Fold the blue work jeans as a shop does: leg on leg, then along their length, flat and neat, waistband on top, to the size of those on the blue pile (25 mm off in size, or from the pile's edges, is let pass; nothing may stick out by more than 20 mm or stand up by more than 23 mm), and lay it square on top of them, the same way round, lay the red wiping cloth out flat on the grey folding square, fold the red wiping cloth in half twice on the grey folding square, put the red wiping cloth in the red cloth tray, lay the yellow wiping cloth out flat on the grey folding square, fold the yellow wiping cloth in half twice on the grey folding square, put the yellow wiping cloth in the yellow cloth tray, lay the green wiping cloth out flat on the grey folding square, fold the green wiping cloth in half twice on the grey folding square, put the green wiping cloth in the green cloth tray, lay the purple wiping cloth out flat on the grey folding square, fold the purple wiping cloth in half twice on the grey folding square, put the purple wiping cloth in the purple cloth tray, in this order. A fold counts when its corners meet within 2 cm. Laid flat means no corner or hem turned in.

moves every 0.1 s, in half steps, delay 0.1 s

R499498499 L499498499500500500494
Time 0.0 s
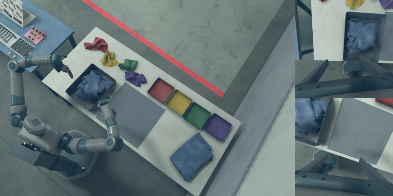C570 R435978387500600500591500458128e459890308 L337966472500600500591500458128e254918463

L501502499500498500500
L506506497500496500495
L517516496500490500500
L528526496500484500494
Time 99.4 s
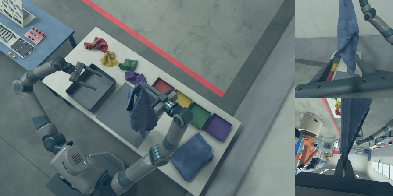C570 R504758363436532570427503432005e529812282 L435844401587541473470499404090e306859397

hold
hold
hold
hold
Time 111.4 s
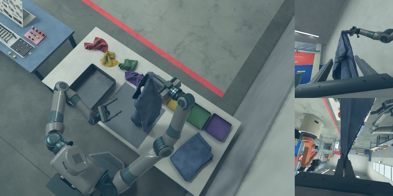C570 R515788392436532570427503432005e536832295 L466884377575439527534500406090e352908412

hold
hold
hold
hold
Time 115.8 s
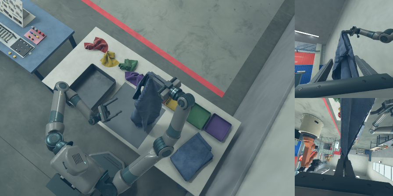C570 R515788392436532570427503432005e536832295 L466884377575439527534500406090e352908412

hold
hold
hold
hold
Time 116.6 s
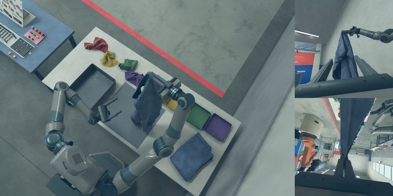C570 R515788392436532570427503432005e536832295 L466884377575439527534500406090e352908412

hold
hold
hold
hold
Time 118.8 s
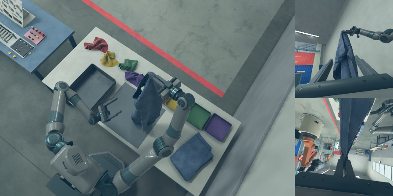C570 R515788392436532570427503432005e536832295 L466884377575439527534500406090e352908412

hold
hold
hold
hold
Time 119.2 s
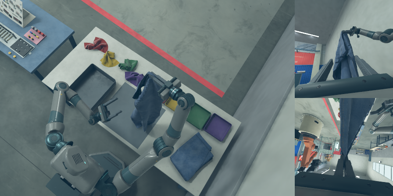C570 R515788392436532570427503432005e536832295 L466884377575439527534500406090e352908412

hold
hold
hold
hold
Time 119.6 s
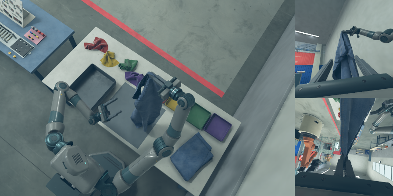C570 R515788392436532570427503432005e536832295 L466884377575439527534500406090e352908412

L503496494501496499497
L510496492503492497490
L522494490504484493500
L534494490505478491500e588530496
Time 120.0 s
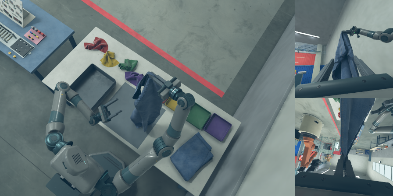C570 R515788392436532570427503432005e536832295 L466884377573438528536500407080e353909412

L546490488507470490500
L553488486508464488497
L559486489509460487507
L559486489511456485497
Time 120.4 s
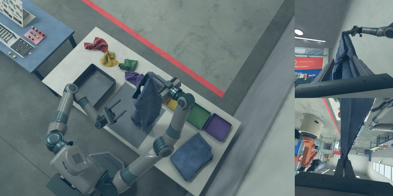C570 R515788392436532570427503432005e536832295 L474883376565433536550501413077e368914411

L556484492511456485500
L551482495511456485497
L544476502509458487500
L537470510509458487500e580536460
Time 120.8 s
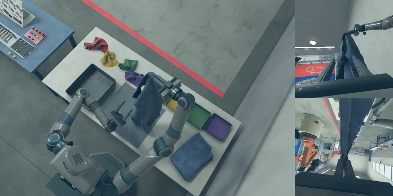C570 R515788392436532570427503432005e536832295 L483881375549426545569502428071e388922405

R496494496501500501500 L531454517511458488500
L528440523514458488495
L522434523514464491500
R493496496 L518442519511472494500
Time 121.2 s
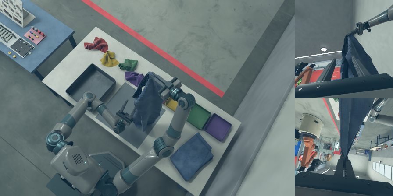C570 R516788392436532570427503432005e536832295 L489874378533420550583500445066e400926400

L509460511507482495500
hold
hold
hold
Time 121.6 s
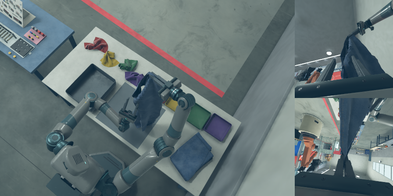C570 R515788392436531570427503432005e536833295 L491868380526417550589500454066e406923398

hold
hold
hold
hold
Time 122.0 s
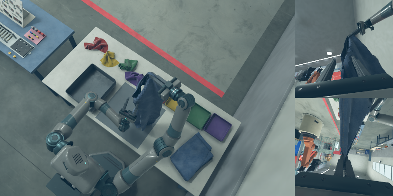C570 R515788392436531570427503432005e536833295 L491868380526417550589500454066e406923398

L493498499
hold
hold
hold
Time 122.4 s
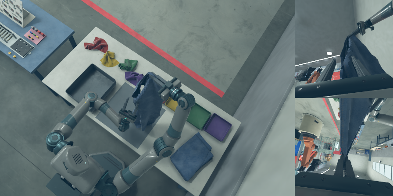C570 R515788392436531570427503432005e536833295 L491868380526417550589500454066e406923398

hold
hold
hold
hold
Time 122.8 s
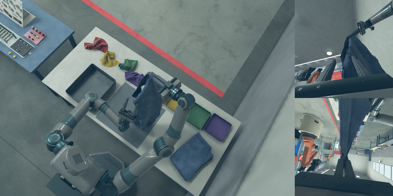C570 R515788392436531570427503432005e536833295 L491868380526417550589500454066e406923398

hold
hold
hold
hold
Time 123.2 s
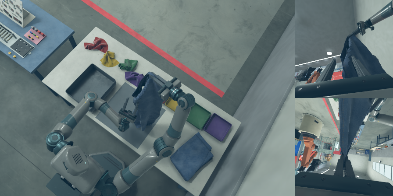C570 R515788392436531570427503432005e536833295 L491868380526417550589500454066e406923398

hold
hold
hold
hold
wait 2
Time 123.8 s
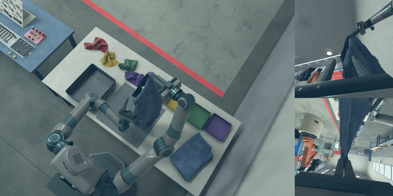C570 R515788392436531570427503432005e536833295 L491868380526417550589500454066e406923398

hold
hold
hold
hold
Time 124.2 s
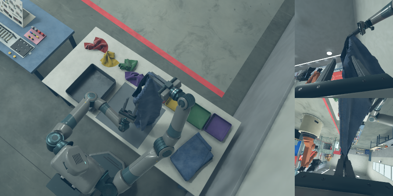C570 R515788392436531570427503432005e536833295 L491868380526417550589500454066e406923398

hold
hold
hold
hold
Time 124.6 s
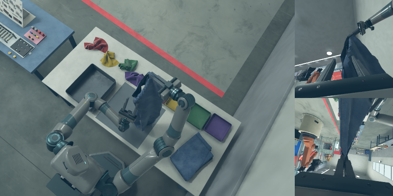C570 R515788392436531570427503432005e536833295 L491868380526417550589500454066e406923398

hold
hold
hold
hold
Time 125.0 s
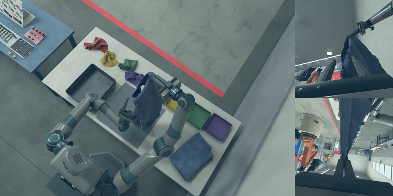C570 R515788392436531570427503432005e536833295 L491868380526417550589500454066e406923398

hold
hold
hold
hold
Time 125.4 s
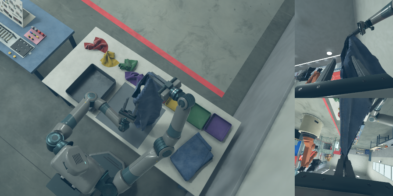C570 R515788392436531570427503432005e536833295 L491868380526417550589500454066e406923398

hold
hold
hold
hold
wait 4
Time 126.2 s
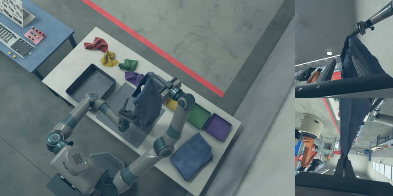C570 R515788392436531570427503432005e536833295 L491868380526417550589500454066e406923398

hold
hold
hold
hold
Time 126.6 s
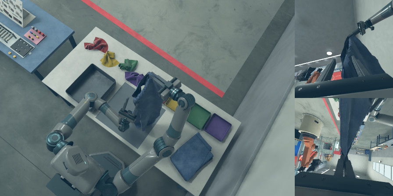C570 R515788392436531570427503432005e536833295 L491868380526417550589500454066e406923398

hold
hold
hold
hold
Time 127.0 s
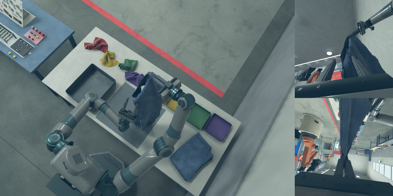C570 R515788392436531570427503432005e536833295 L491868380526417550589500454066e406923398

hold
hold
hold
hold
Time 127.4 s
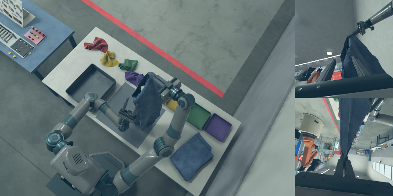C570 R515788392436531570427503432005e536833295 L491868380526417550589500454066e406923398

hold
hold
hold
hold
hold
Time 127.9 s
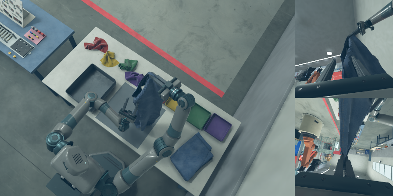C570 R515788392436531570427503432005e536833295 L491868380526417550589500454066e406923398

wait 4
L494496495499500501500
L490496491494500503500e498516493
L485498484490500505500e497530486
L481500480486500506500
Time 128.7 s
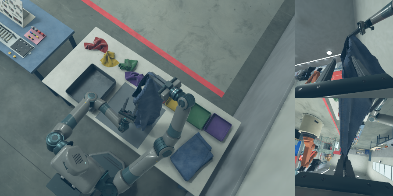C570 R515788392436531570427503432005e536833295 L490868380527418551589500454066e406923398

L478498474482500508500
L479496475481500509500e508530480
L482496478479500511500
L487492485479500511503e512532478
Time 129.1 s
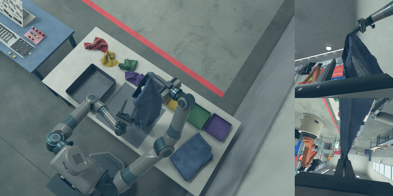C570 R515788392436531570427503432005e536833295 L487868376530425558589500454066e406928396

L492486490479500511500
L497478494479500511493e524524473
L501468496476500511500
L503460497476500511493e542514466
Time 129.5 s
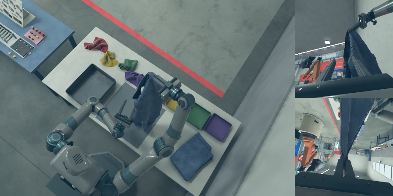C570 R515788392436531570427503432005e536833295 L487866375535434567589500454062e409932392

L504450496475500512500
L504448496476500511500e558502461
L505448494479500511500e559494462
L503452494481500509496e556500456
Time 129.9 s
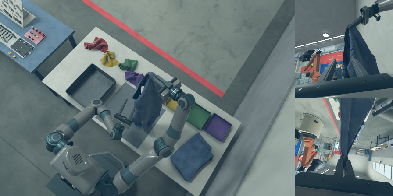C570 R515788392436531570427503432005e536833295 L488859375539446575589500454061e417933387

L501460496485500508500
L498470496489500506500
L496480496
hold
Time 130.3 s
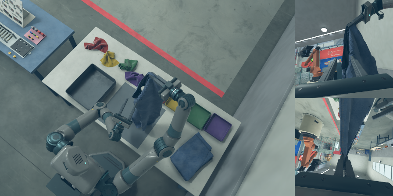C570 R516788392436531570427503432005e536833295 L489853374541454579589500454057e425932381

hold
hold
hold
L496498499
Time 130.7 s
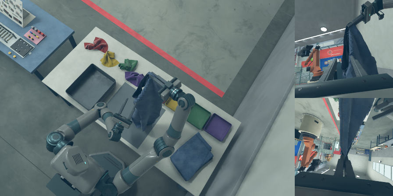C570 R515788392436531570427503432005e536833295 L489852374541455579589501454057e426931380

hold
hold
hold
hold
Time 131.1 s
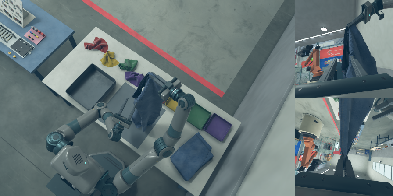C570 R515788392436531570427503432005e536833295 L489852374541455579589501454057e426931380

hold
hold
hold
hold
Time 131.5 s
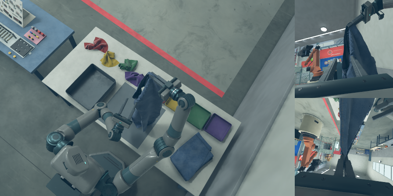C570 R515788392436531570427503432005e536833295 L489852374541455579589501454057e426931380

hold
hold
hold
hold
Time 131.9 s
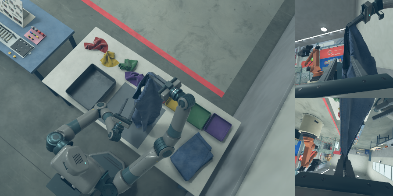C570 R515788392436531570427503432005e536833295 L489852374541455579589501454057e426931380

hold
hold
hold
hold
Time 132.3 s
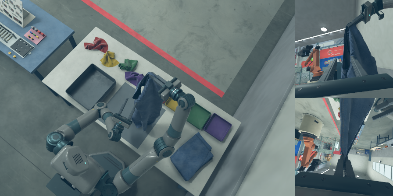C570 R515788392436531570427503432005e536833295 L489852374541455579589501454057e426931380

hold
hold
hold
hold
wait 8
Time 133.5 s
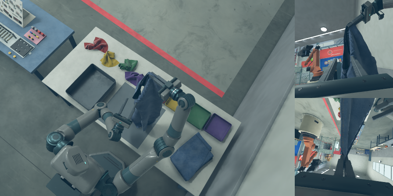C570 R515788392436531570427503432005e536833295 L489852374541455579589501454057e426931380

hold
hold
hold
L494492500500500500503
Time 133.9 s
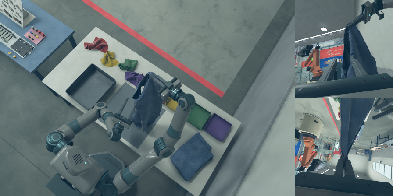C570 R515788392436531570427503432005e536833295 L489852374541455579589501454057e426931380

L497484503501502499497
L500470506
L503458508501504499495
L506446511503506497500
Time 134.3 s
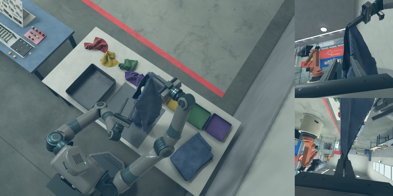C570 R515788392436531570427503432005e536833295 L489851375542454579588500453054e426930381

L506438514503508497500
L506432517506508497500
L506432517504508498497
L506434517504508498500
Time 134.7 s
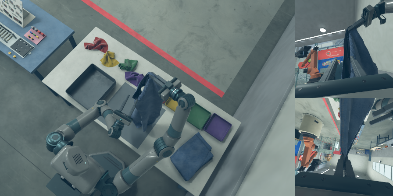C570 R516788392436531570427503432005e536833295 L491842377544453577587500451053e428925383

L505440515503508497500
L503450511
L499464507503504497500
L497476503
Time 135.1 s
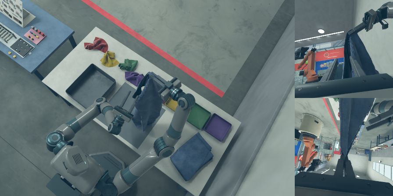C570 R515788392436531570427503432005e536833295 L493833380546451574585500447050e428919386

L496486502501502499503
L496494499
L496498499500500500495
hold
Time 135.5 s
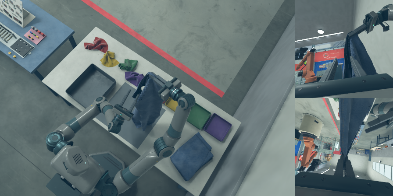C570 R515788392436531570427503432005e536833295 L493830381546450573584500446053e428917387

hold
hold
hold
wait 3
L499494507
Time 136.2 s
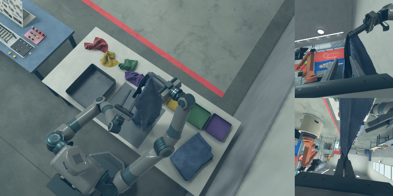C570 R515788392436531570427503432005e536833295 L493830381546450573584500446048e428917387

L504492517
L513492533
L522492547
L528488558
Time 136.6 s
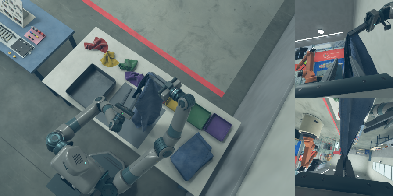C570 R515788392436531570427503432005e536833295 L495830384546450573584500446048e427917387

L531486564
L530486562
L525488555
L516492539
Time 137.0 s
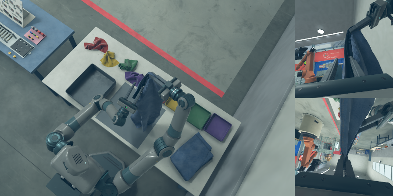C570 R515788392436531570427503432005e536833295 L501828393546450573585500447048e425916390

L507498522501500501505
L499512504
L493526493500500500503
L488542486
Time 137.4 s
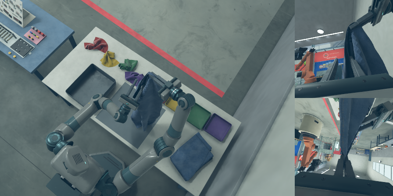C570 R515788392436531570427503432005e536833295 L503828397546450573585500447048e423915392

L485552484500500500504
L484556485
L484558485
L484556485501500499500
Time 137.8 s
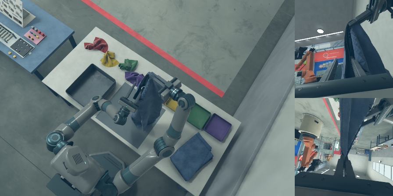C570 R515788392436531570427503432005e536833295 L501837395547450573585500447052e421921390

L484554485504500496500
L484552482508498494500e467546497
L484554482512496492504
L482550484514496491500
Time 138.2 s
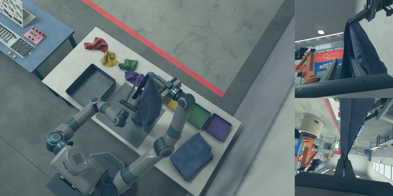C570 R515788392436531570427503432005e536833295 L499845393545448572585500447052e417929389

L482544484515496492500
L484534485512496492500
L487524488511498494500
L490514493507498495500
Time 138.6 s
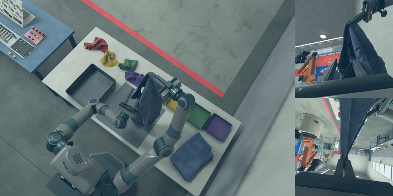C570 R515788392436532570427503432005e536833295 L497852391541441569586500449056e412935388

L493506496
hold
hold
hold
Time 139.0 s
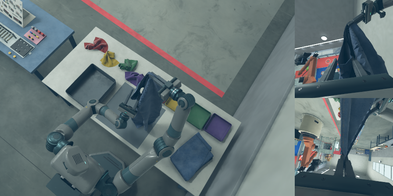C570 R515788392436531570427503432005e536833295 L497854391540439568586500449056e410937388

hold
hold
hold
hold
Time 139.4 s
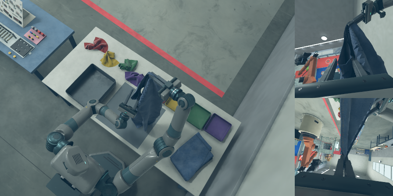C570 R515788392436531570427503432005e536833295 L497854391540439568586500449056e410937388

hold
hold
hold
hold
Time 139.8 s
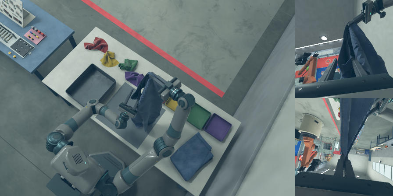C570 R515788392436531570427503432005e536833295 L497854391540439568586500449056e410937388

hold
hold
hold
hold
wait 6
